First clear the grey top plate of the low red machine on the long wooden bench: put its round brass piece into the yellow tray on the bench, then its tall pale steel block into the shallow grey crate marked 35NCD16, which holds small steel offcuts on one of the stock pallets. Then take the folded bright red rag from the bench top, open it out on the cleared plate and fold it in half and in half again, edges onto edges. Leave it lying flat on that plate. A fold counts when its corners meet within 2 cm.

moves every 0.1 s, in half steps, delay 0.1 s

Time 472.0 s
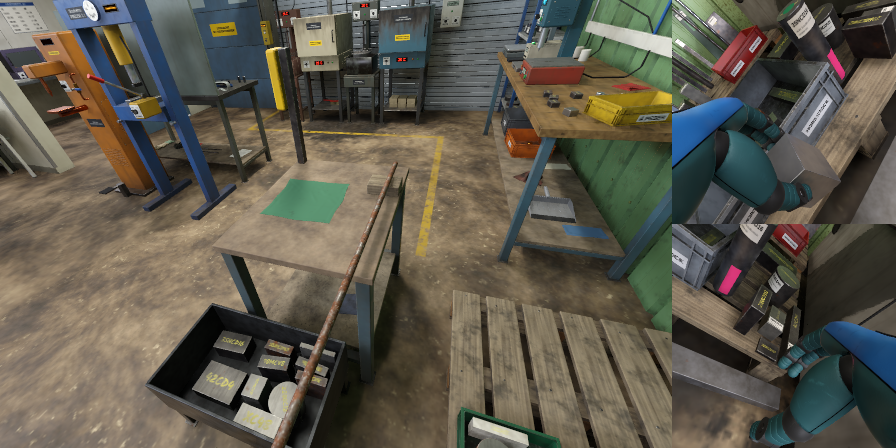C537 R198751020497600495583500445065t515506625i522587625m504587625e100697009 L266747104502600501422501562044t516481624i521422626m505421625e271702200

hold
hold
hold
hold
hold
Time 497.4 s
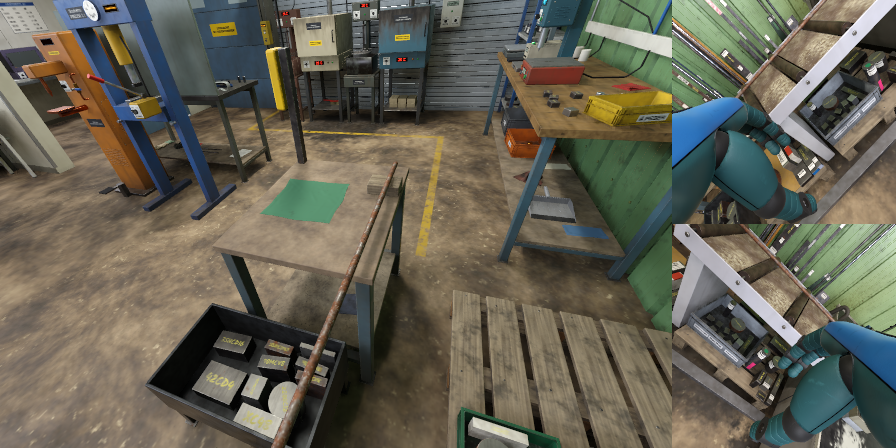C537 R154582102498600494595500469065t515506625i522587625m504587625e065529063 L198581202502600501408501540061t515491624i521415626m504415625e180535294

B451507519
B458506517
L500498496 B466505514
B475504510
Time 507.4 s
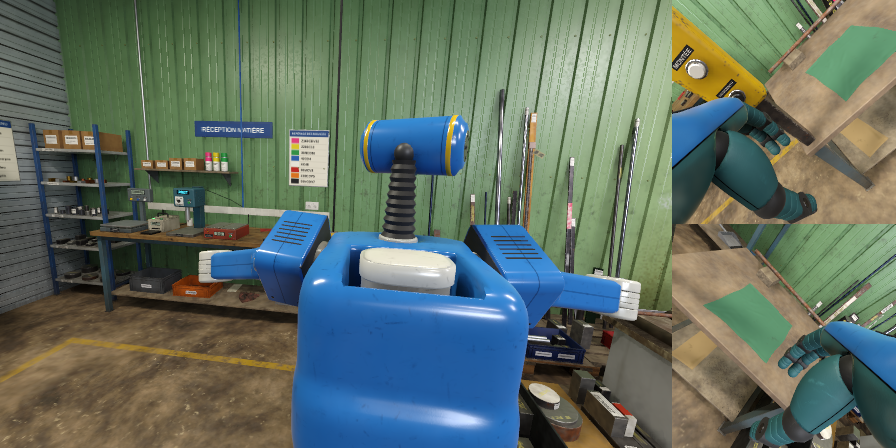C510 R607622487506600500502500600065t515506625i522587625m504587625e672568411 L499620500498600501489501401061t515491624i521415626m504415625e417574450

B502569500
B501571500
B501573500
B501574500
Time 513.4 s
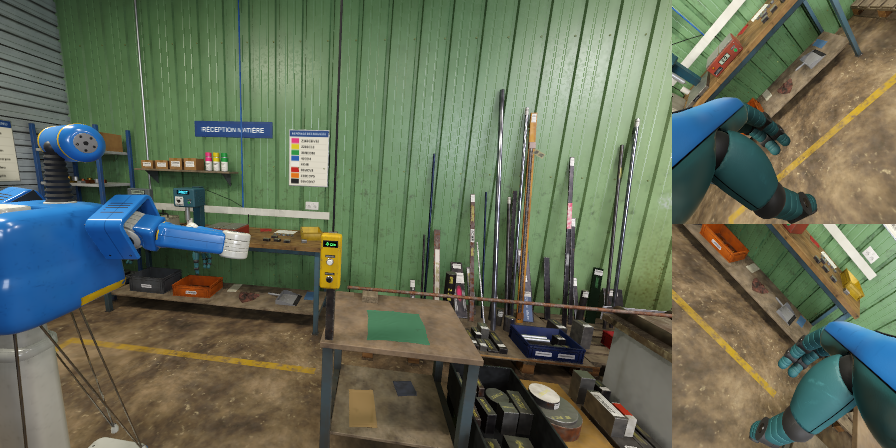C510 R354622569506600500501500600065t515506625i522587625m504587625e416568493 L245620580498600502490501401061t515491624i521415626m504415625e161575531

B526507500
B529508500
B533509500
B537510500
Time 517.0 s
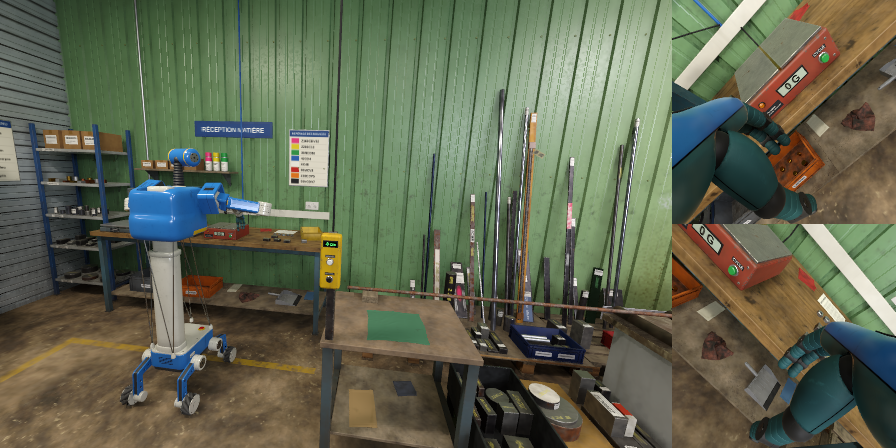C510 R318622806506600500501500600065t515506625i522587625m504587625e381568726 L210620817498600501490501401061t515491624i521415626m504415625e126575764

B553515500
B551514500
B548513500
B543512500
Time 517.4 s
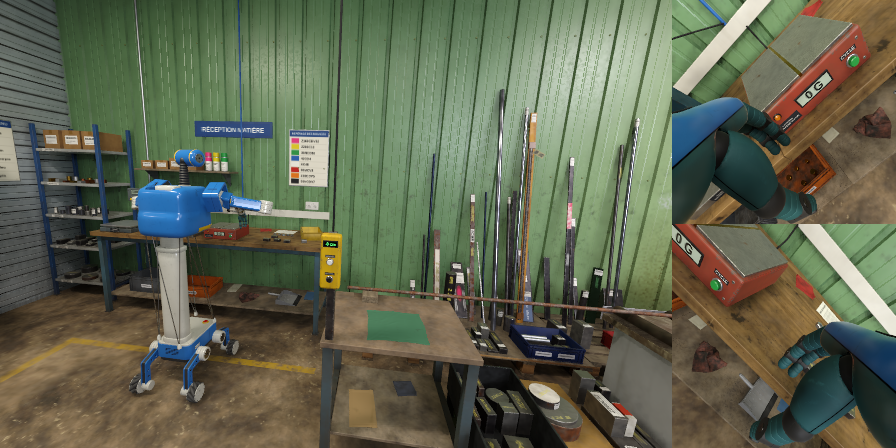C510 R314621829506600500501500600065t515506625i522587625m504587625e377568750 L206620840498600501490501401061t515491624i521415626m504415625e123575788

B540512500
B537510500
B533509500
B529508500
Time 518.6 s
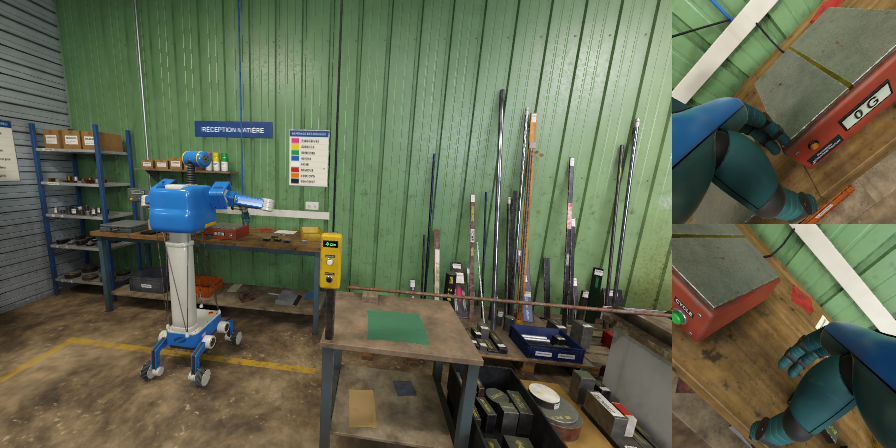C510 R310622860506600500501500600065t515506625i522587625m504587625e373568783 L201620871499600501490501401061t515491624i521415626m504415625e118575821

B501500500
B508501500
B522502500
B537503500
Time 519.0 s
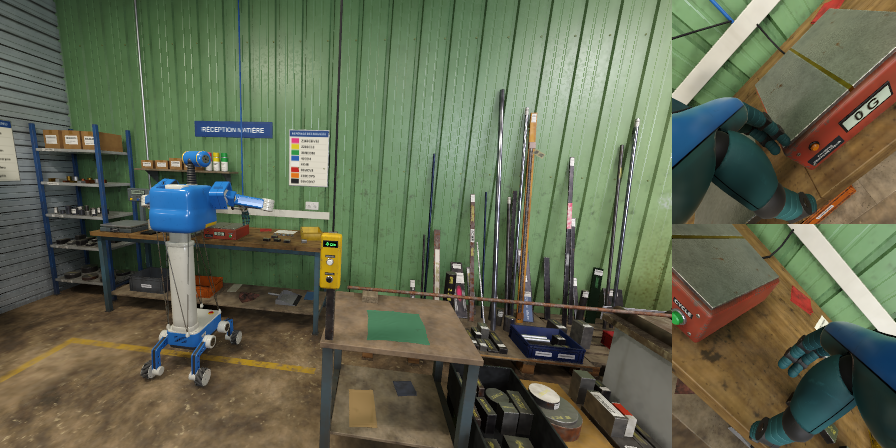C510 R310621860506600501501499600065t515506625i522587625m504587625e373568784 L202620871498600502490502401061t515491624i521415626m504415625e118575823

B549504500
B556505500
B559505500
B555505500
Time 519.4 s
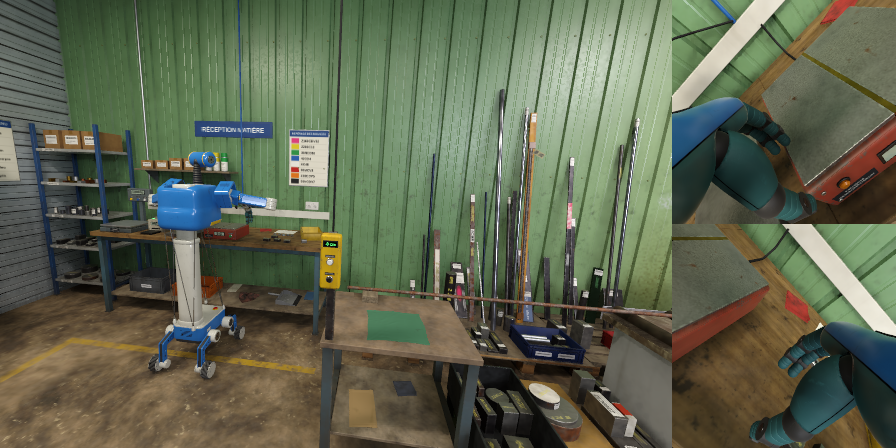C510 R311622883506600500501500600065t515506625i522587625m504587625e373568803 L203620894498600501490501401061t515491624i521415626m504415625e119575841

B546504500
B534503500
B519502500
hold
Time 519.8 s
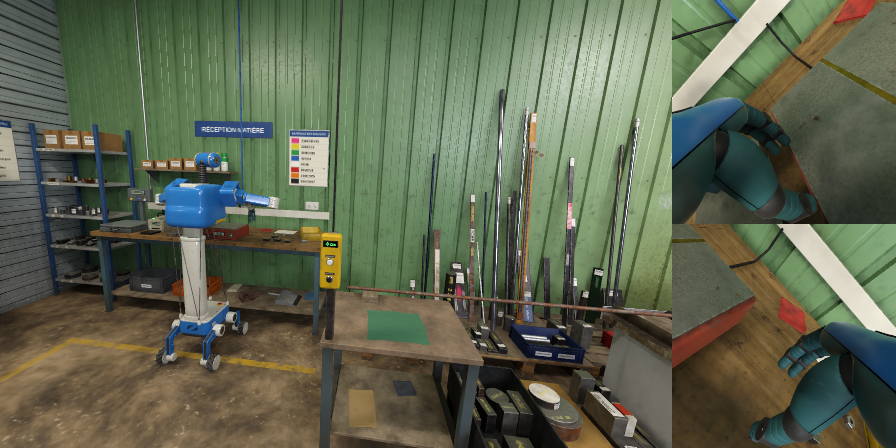C510 R311622901506600500501500600065t515506625i522587625m504587625e374568823 L203621913499600501490501401061t515491624i521415626m504415625e119575861

hold
hold
hold
hold
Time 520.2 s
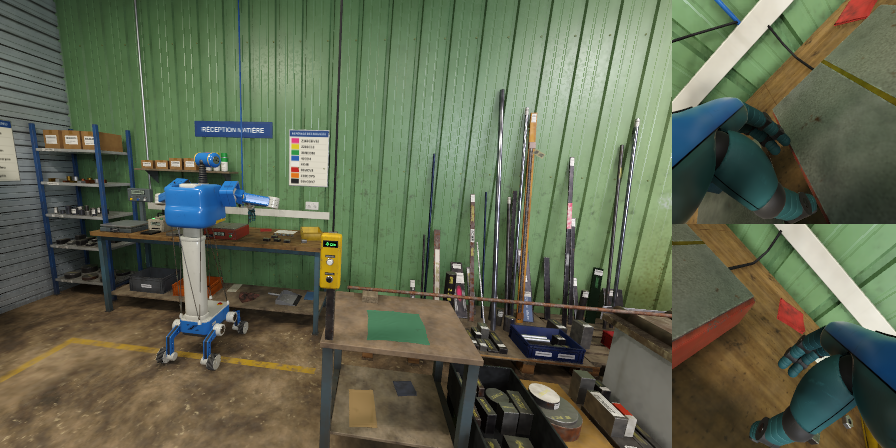C510 R311621900506600501501499600065t515506625i522587625m504587625e374568824 L203620911498600502490502401061t515491624i521415626m504415625e119575863

hold
hold
hold
R499496496t500499500i500499500m500499500
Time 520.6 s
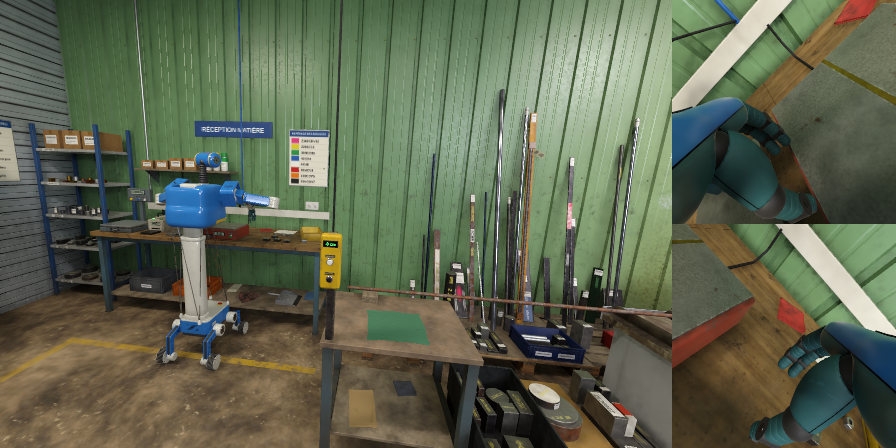C510 R311622901506600500501500600065t515506625i521587625m504587625e374568824 L203620912498600501490501401061t515491624i521415626m504415625e119575863

R499496511500502500500t500510500i500488500m500488500 L503490497500502500500
R501494529500504500500 L509482501500504500500
R501490556500508500500i500488500m500488500 L518468503500506500500
R503486579500512500500t500509500i500495500m500495500 L526454502500508500500
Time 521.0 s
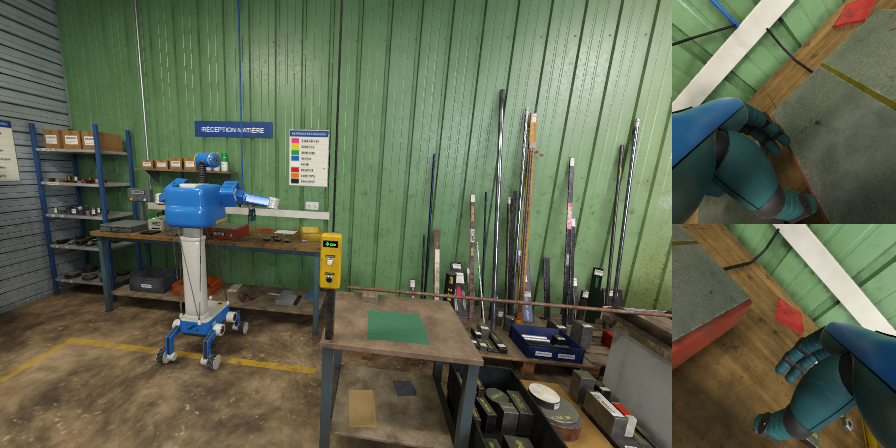C510 R312621904506600500503500600047t515514625i521576625m504576625e373569827 L204618912498600501488501401061t515491624i521415626m504415625e119574863

R499484593500514500500t500509500i500495500m500495500 L529448499500512500500
R499482595500514500500t500502499m500498499 L530446501500512500500
R499482595502514499500t500505498i499493499m500495499 L530446501500512500500
R501482592502514499500t500502499i500499500m500499500 L530444501500512500500
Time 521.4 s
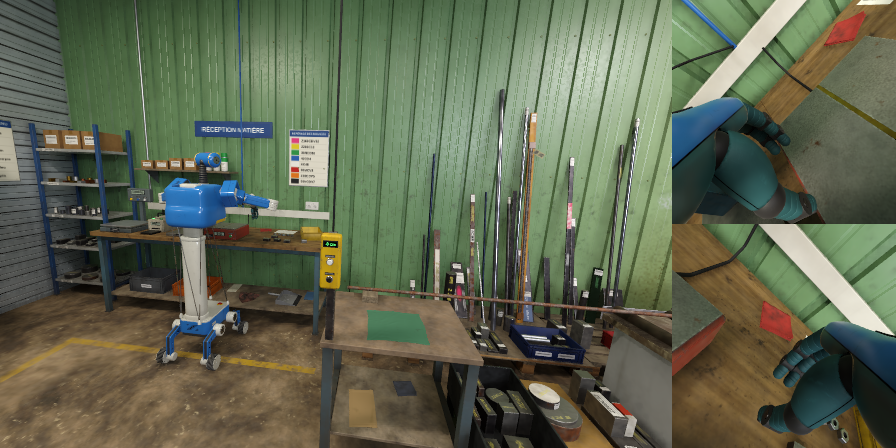C510 R312618923506600499513501599034t515521624i521570625m504571625e367574840 L210608913498600502480501402061t515491624i521415626m504415625e123572869

R500484590502514499500t500507499i500498499m500499500 L529446499500510500500
R501482592502514499500t501509499i500497499m500499500 L530448501500510500500
R499482593502514499500t500499500i500500501m499500500e450506567 L530448501500512500500
R499484593502512499500t500496501i500503501 L528446501500512500500
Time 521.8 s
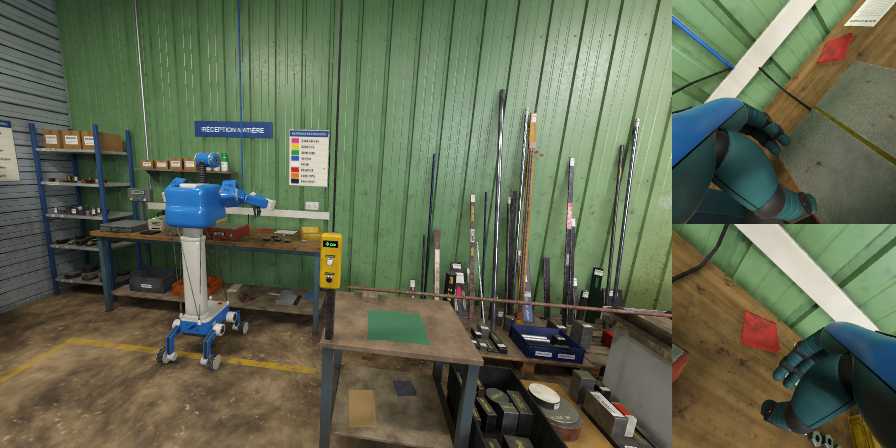C510 R312616942506600498522500597023t516529623i521566624m504569625e359575854 L217598913498600502473501404061t515491624i521415626m504415625e127569876

R500484590502512499500 L528446501500510500500
R502482592502514499500 L529446499500510500500
R500484590502514499500 L529446499500512500500
R499484593502514499500 L531444498500512500500
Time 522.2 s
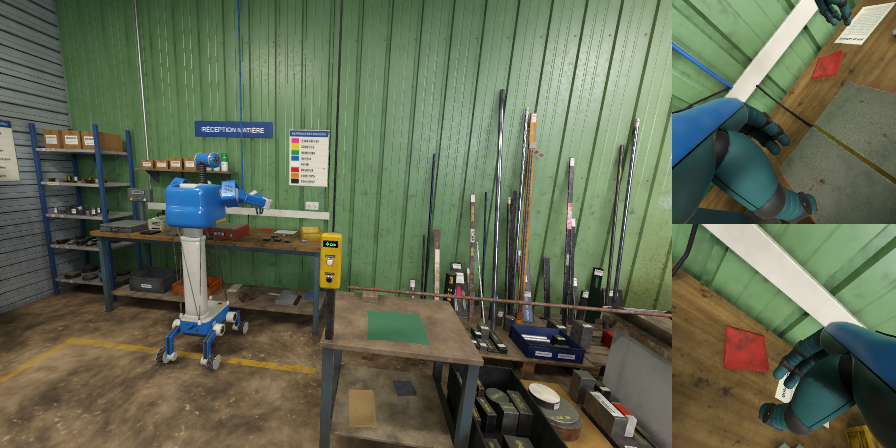C510 R312613960506600497531501595030t515524624i521569625m504569625e348574867 L223587914498600502466501406061t515491624i521415626m504415625e133565882

R501482592504514499500m501500500 L529444499500512500500e528470527
R501482592504514499500e415478557 L529446499500510500500
R501484592503514501500 L530448501500510500500
R501484588503512501500 L529450499499510498500
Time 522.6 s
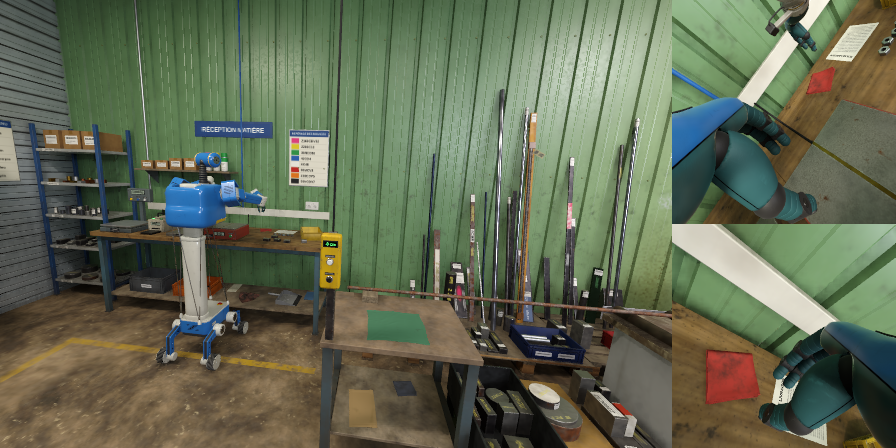C510 R312610979505600497540500591030t515524624i521570625m504569625e333569879 L229577914498600502458501409061t515491624i521415626m504415625e139560888

R503484568504510499500 L521458500499508498500
R502490544 L512472498500506500500
R500494519504504499500 L505486496
R501494504502502499500 L503492495502502499500
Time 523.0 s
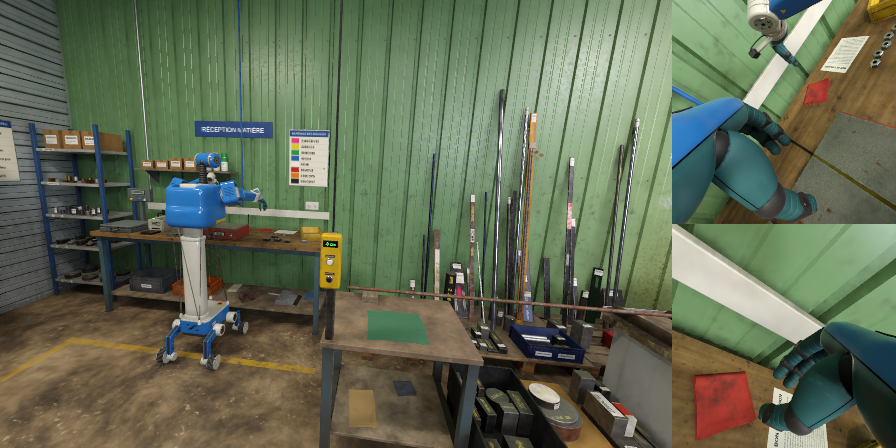C510 R312609992505600497546500589030t515524624i521570625m505569625e315562888 L233570915498600501453500412061t515491624i521415626m504415625e143556892

L503496497
hold
hold
hold
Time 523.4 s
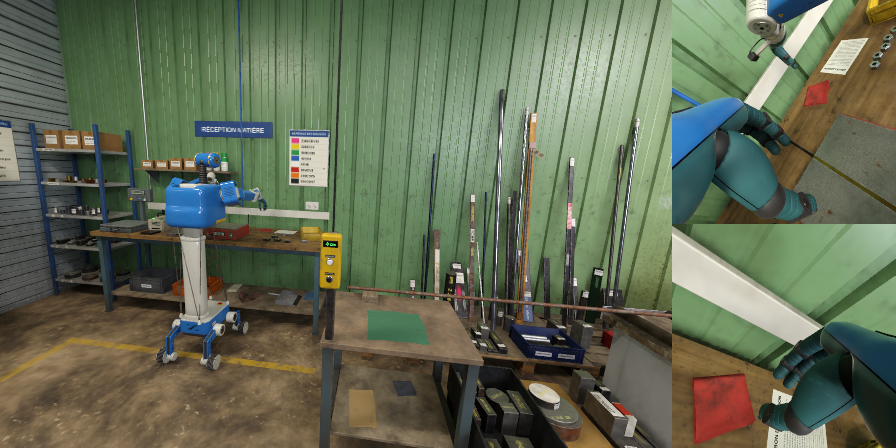C510 R312608992505600498546500589030t515524624i521570625m505569625e312561888 L233570915499600502453501412061t515491624i521415626m504415625e144556892

hold
L501498496
L503498495
hold
hold
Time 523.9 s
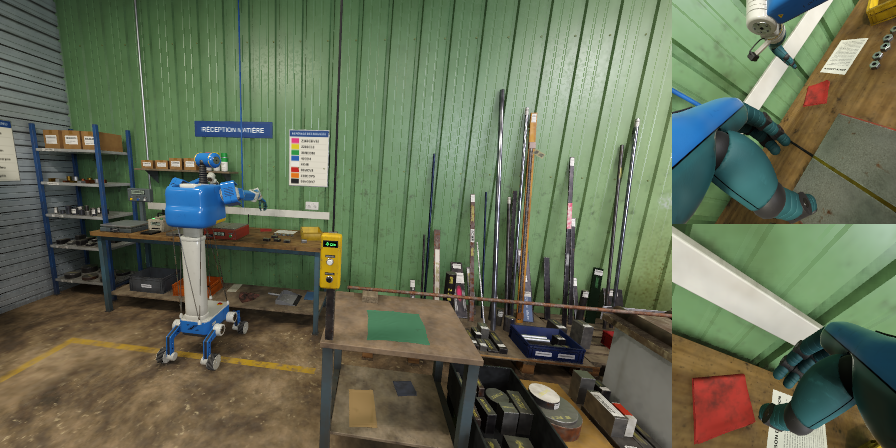C510 R312608992505600498546500589030t515524624i521570625m505569625e312561888 L233570915499600502453501412061t515491624i521415626m504415625e144556892

hold
R501500496 L499500496
R501508496e492510501 L499508496e500508500
R501520496e492522501 L501520497e500522500
R501532496e494536502 L501532497e503536501
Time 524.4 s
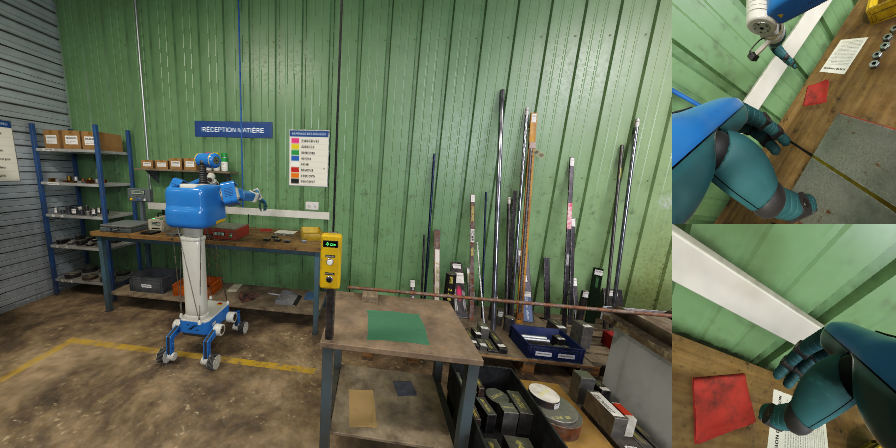C510 R312610992505600498546500589030t515524624i521570625m505569625e312562888 L233571914499600502453501412061t515491624i521415626m504415625e144557892

R501542496e494544502 L501544497e500546500
R501552496e492548501 L499552498e498552501
R499548496e492544501 L499550498e499548498
R499542496e492542502 L501542497e500544500
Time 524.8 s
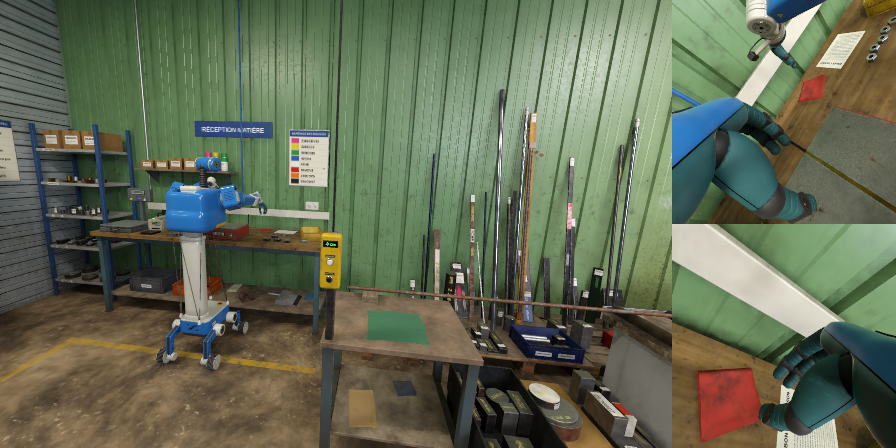C510 R312620992505600498546500589030t515524624i521570625m505569625e312570888 L233581915499600502453501412061t515491624i521415626m504415625e143565892

R501542496e494544502 L501544496e503548501
R503544495e494546502 L501544497e503550501
R501544496e494546502 L501544497e503548501
R501544496e492548502 L499544498e500548500
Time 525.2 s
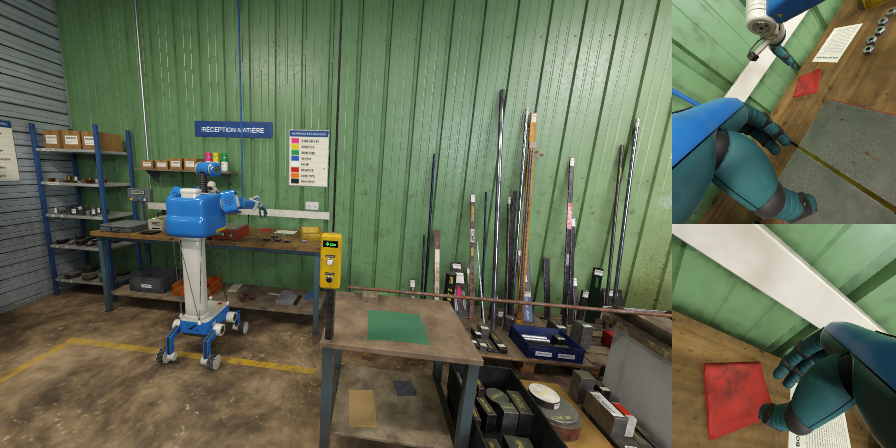C510 R312629992505600498546500589030t515524624i521570625m505569625e312580888 L233591914499600502453501412061t515491624i521415626m504415625e143575891

R501544496e492546502 L499544498e500548500
R501542496e494544502 L499542498e500546500
R501540496e494544502 L501542497e503546501
R501542496e494546502 L501544497e503548501
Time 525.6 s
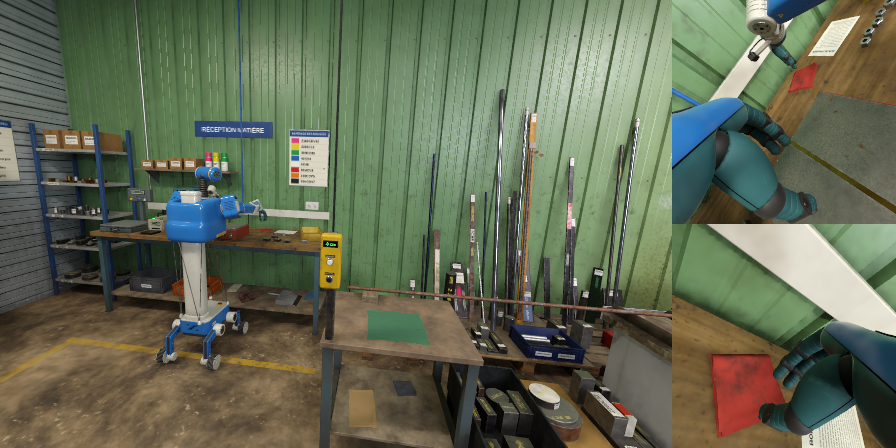C510 R312639992505600498546500589030t515524624i521570625m505569625e312589888 L233600915499600502453501412061t515491624i521415626m504415625e143584891

R501546496e492546502 L501544497e503550501
R499542498e492544502 L501542497e500546500
R501536496e494542502 L501536497e503542501
R499524496e496536501 L499526498e503536503
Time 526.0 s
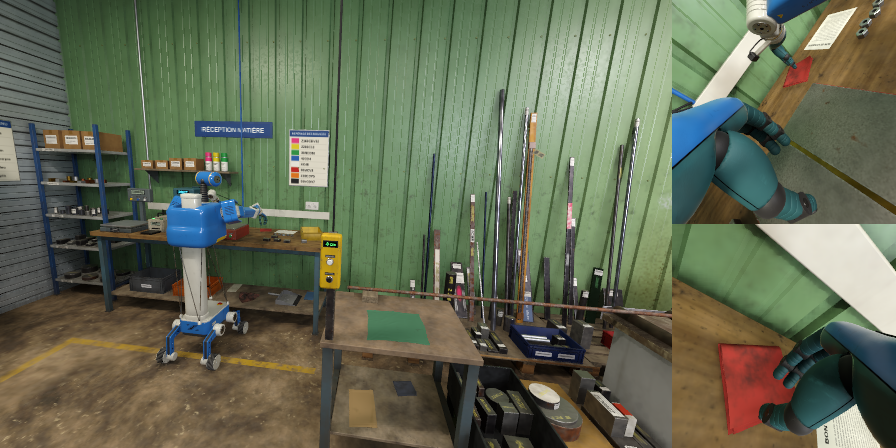C510 R312648992505600498546500589030t515524624i521570625m505569625e312599888 L233609914499600502453501412061t515491624i521415626m504415625e143594891

R501512496 L499514498
hold
hold
hold
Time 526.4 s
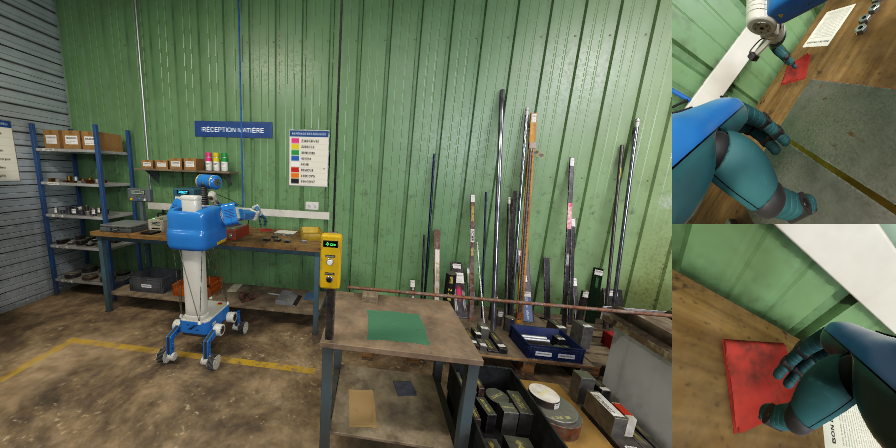C510 R312651992505600498546500589030t515524624i521570625m505569625e312603888 L233612915499600502453501412061t515491624i521415626m504415625e144598892

L501498496
L501498497
hold
R501500497
R501504497
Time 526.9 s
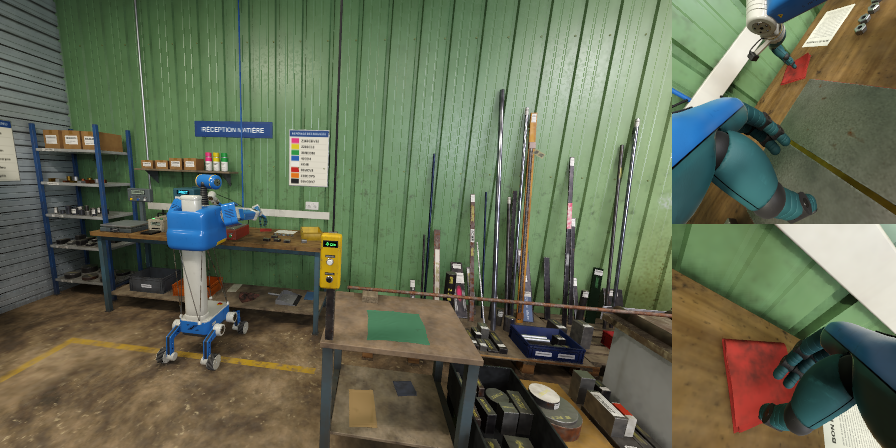C510 R312651992505600498546500589030t515524624i521570625m505569625e312603888 L233612915499600502453501412061t515491624i521415626m504415625e144598892

R500508500
R500514500
R501516502
R503518501
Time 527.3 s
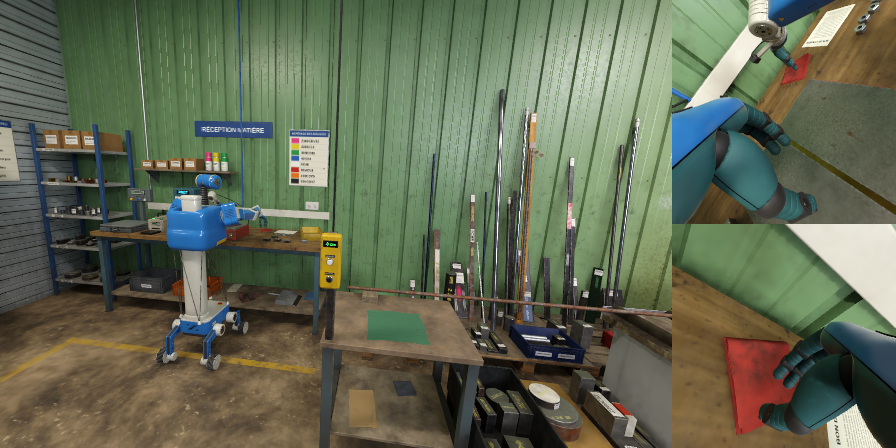C510 R312653993505600498546500589030t515524624i521570625m505569625e311604889 L233612914499600502453501412061t515491624i521415626m504415625e144598892

R503516501
R503516501
R502516499
R501516497
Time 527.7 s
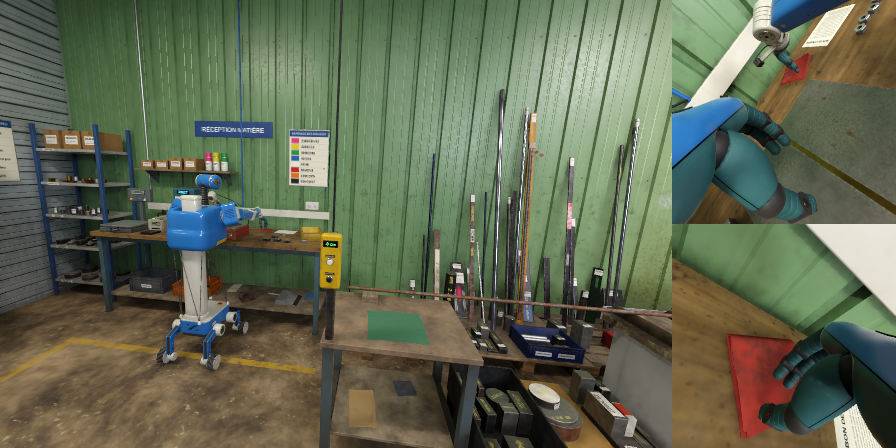C510 R313657994505600498546500589030t515524624i521570625m505569625e306604889 L233612914499600502453501412061t515491624i521415626m504415625e144598892

R501516497
R501516496
R498512494
R500506494
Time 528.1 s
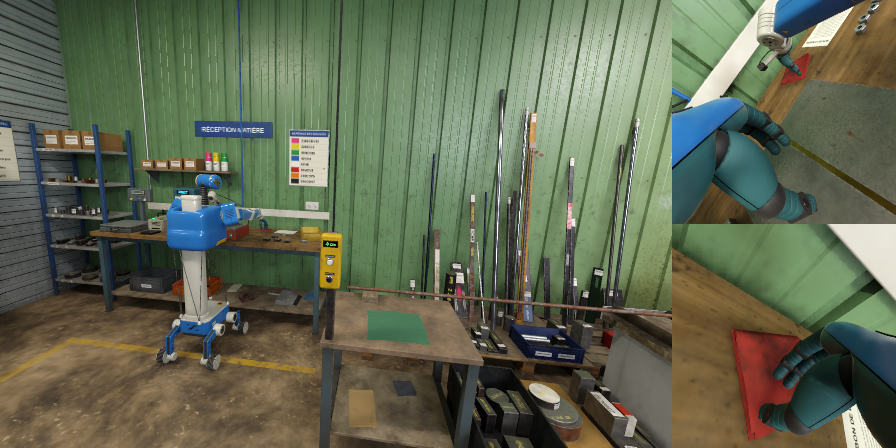C510 R312661995505600498546500589030t515524624i521570625m505569625e302604890 L233612914499600502453501412061t515491624i521415626m504415625e144598892

hold
R501498496
hold
R500496494
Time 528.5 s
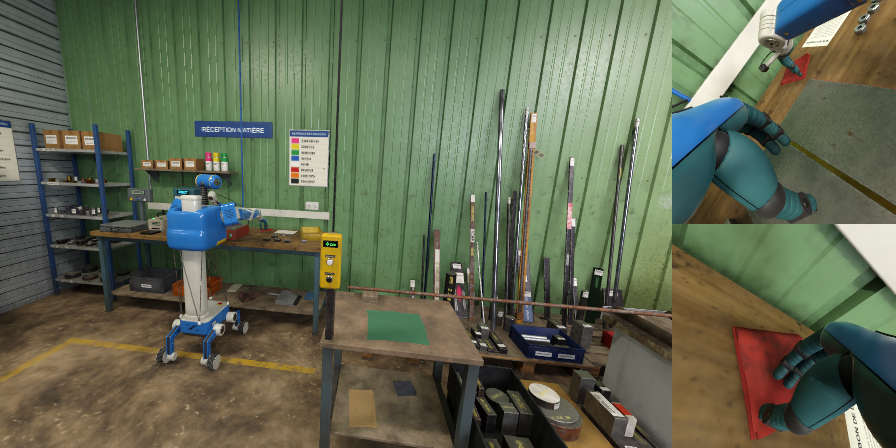C510 R313662995505600498546500589030t515524624i521570625m505569625e301604890 L233612914499600502453501412061t515491624i521415626m504415625e144598892

hold
hold
hold
hold
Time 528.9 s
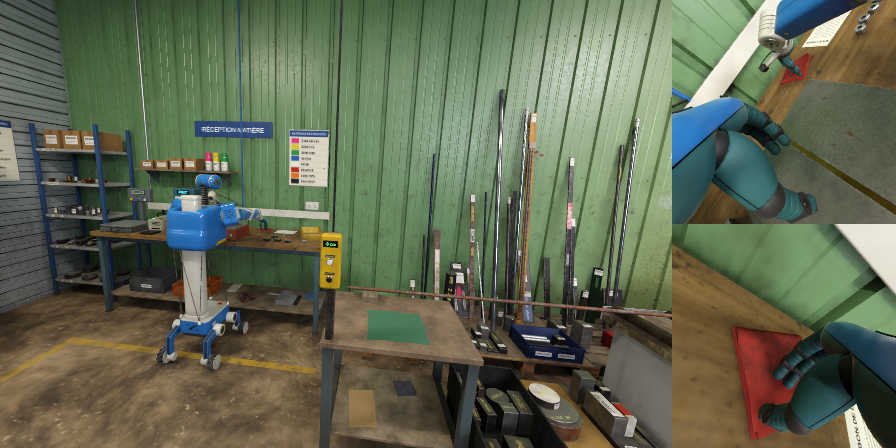C510 R313662995505600498546500589030t515524624i521570625m505569625e300604890 L233612914499600502453501412061t515491624i521415626m504415625e144598892

R499500492
R499504490
hold
hold
R500500494
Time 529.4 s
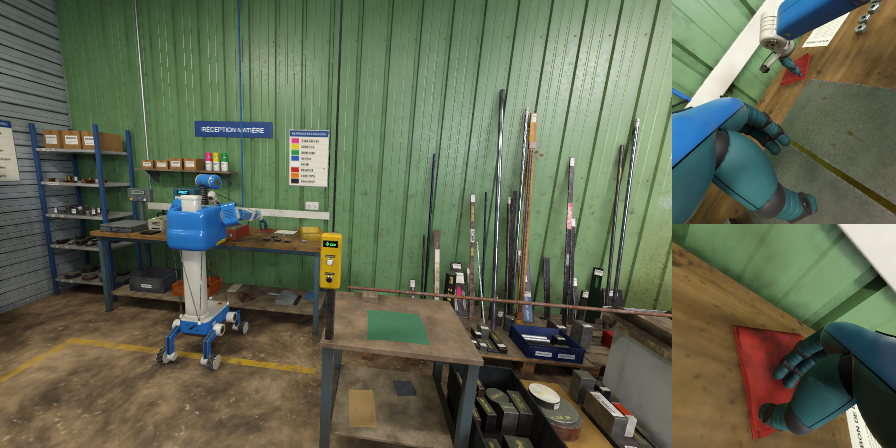C510 R312663994506600498546499589030t515524624i521570625m505569625e303605889 L233612914499600502453501412061t515491624i521415626m504415625e144598892

hold
hold
Rt500501500i500498500
Rt500505499i500496499m500499500
R500500494t500509498i500494498m500498499
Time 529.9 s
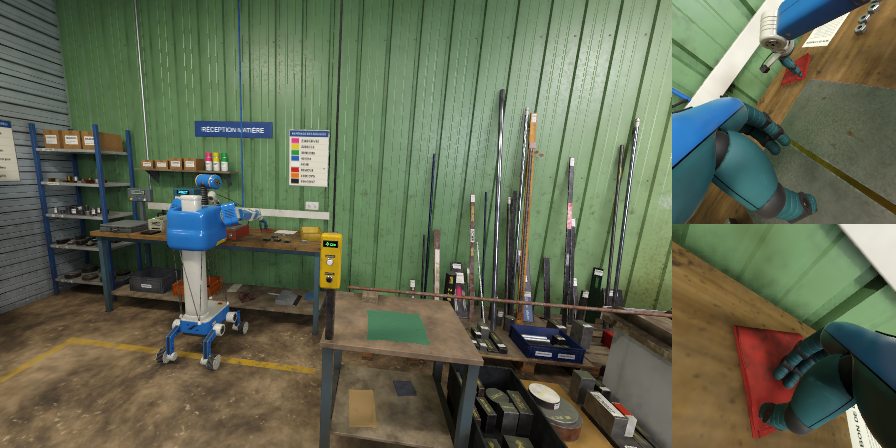C510 R312663994505600498546500589029t515525624i521569625m505569625e303605889 L233612914499600502453501412061t515491624i521415626m504415625e144598892

Ri500495499m500497500
hold
Rt500503500i500498500
Ri500498500m500498500
Rt500502500i500498500
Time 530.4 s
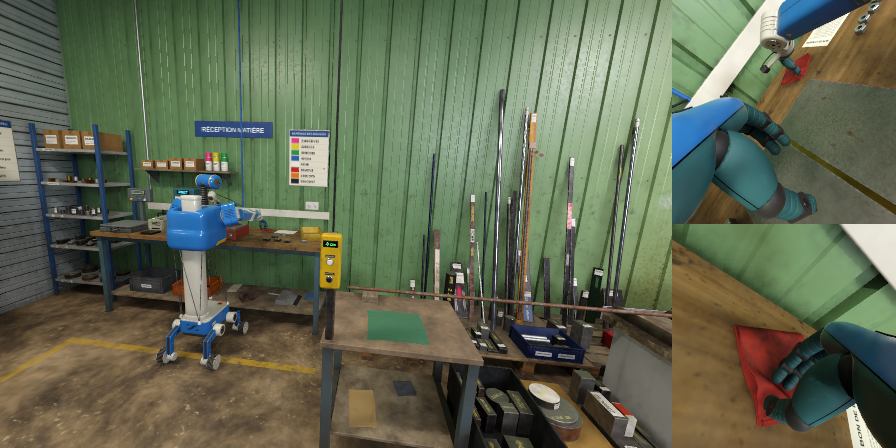C510 R312663994505600498546500589016t516534622i521563624m505566625e304606889 L233612914499600502453501412061t515491624i521415626m504415625e144598892

Rt500502500i500498500m500498500
Rt500501500
Rt500499501i500500501
Rt500498501
Rt500499501m500499500
Rt500504499i500497499m500497499
Rt500505499i500496499
Rm500497500
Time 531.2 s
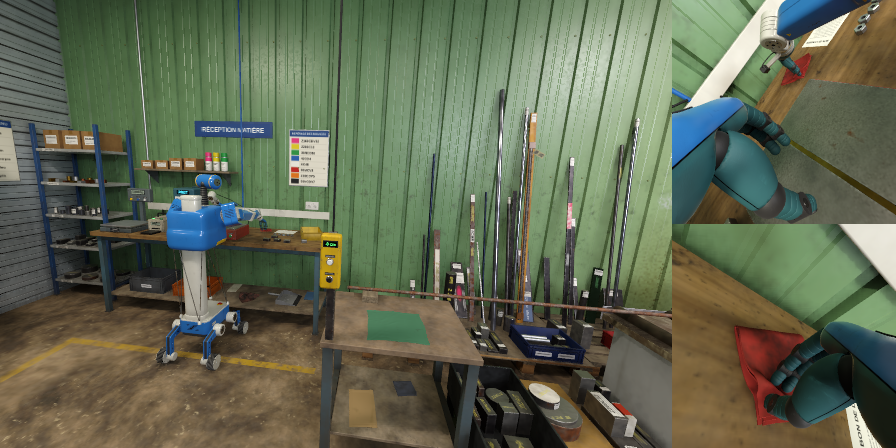C510 R312663994505600498546500589010t516536623i521560625m505563624e304606889 L233612914499600502453501412061t515491624i521415626m504415625e144598892

Rt500503499i500497499
Rm500498500
Ri500499500
Rt500498501i500501501
Rt500497501m499500500
hold
Rt500497501i500501500
Rt500497501i500502500
Rt500501500i500499500
Rt500506499i500496499m501498500
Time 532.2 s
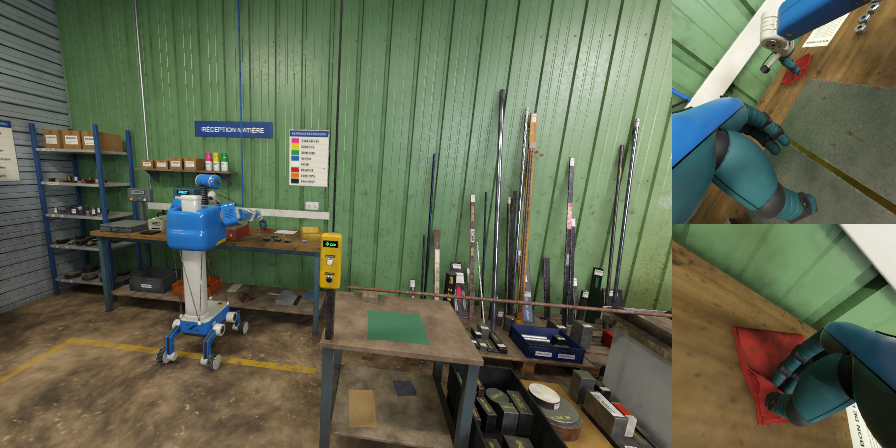C510 R312663994505600498546500589007t516537623i521558624m504560624e304606889 L233612914499600502453501412061t515491624i521415626m504415625e144598892

R501496496t501511497i499492498m501496499
Rt501510497
R501496496t501508497i499494498m500497499
Rt501509497m500497499
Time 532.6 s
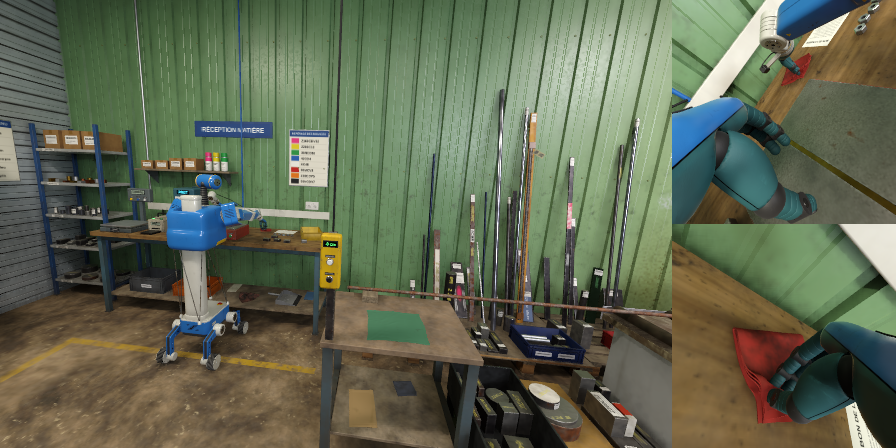C510 R312663994505600498546500589000t515541622i520555624m504556624e304606889 L233612914499600502453501412061t515491624i521415626m504415625e144598892

Ri500493497
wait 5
R501494496
R501490496
R500484494
R499478492
